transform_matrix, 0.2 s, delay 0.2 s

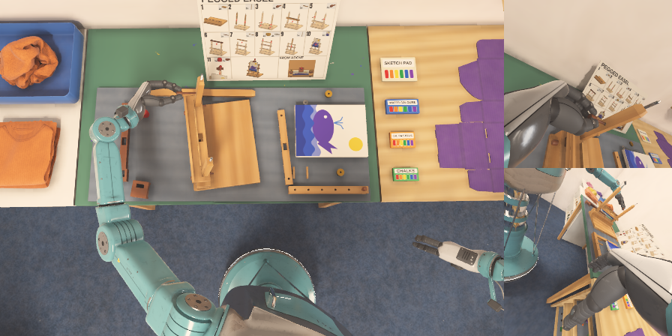R 410 -321 140, 0 0 -100, 16 99 0, 96, tips 15 -12 123, 21 106 124, 4 106 125. L 548 531 230, 48 -84 -26, -81 -54 25, 5, tips 16 -37 124, 24 -57 125, 6 -57 125. Base. Camera 275 198 1154, 16 6 -98, 37 -93 0
right matrix: -0.987 0.158 -0.004 0.410 0.158 0.987 0.000 -0.321 0.004 0.000 -1.000 0.140; gripper: 0.096; thumb: 0.015 -0.012 0.123; index: 0.021 0.106 0.124; middle: 0.004 0.106 0.125
left matrix: 0.354 -0.805 0.475 0.548 -0.092 -0.536 -0.839 0.531 0.931 0.253 -0.264 0.230; gripper: 0.005; thumb: 0.016 -0.037 0.124; index: 0.024 -0.057 0.125; middle: 0.006 -0.057 0.125
base: 0.000 0.000 0.000

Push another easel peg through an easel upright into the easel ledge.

left matrix: 0.355 -0.805 0.475 0.551 -0.092 -0.536 -0.839 0.527 0.930 0.254 -0.264 0.228; gripper: 0.000; thumb: 0.017 -0.048 0.121; index: 0.023 -0.051 0.123; middle: 0.006 -0.053 0.124
